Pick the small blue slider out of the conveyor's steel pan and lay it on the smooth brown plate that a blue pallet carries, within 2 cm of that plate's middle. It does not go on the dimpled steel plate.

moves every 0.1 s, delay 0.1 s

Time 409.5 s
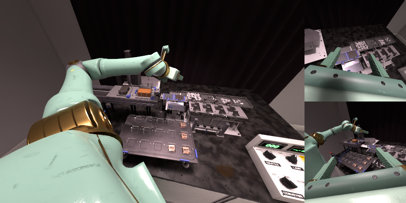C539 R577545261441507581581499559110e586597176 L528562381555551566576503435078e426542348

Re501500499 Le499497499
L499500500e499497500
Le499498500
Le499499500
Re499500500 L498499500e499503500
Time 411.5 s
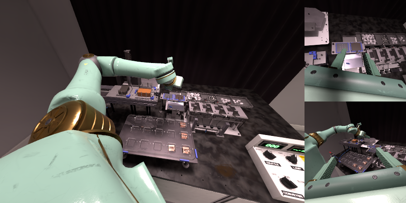C539 R576545261441507581581499559110e586597176 L530577381537564568588499453049e437538353

L502546496490486505500
R500500500 L502548496491487504500
L501546496493490503500
L501541498495493502500e520506504
L501531500497496501500e515506502
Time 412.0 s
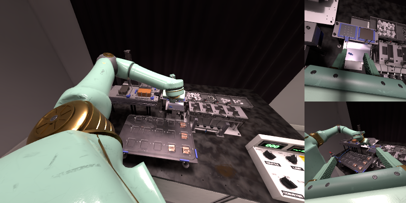C539 R576545261441507581581499559110e586597176 L531599379518575563596500473046e452538357

L501521501e507506501
L500511500
hold
hold
hold
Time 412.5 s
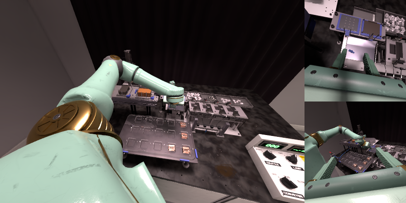C539 R576545261441507581581499559110e586597176 L531609380515577562597500476046e457540357

L499499500
hold
L499499500
hold
L499499500
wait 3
L499504506499500500468
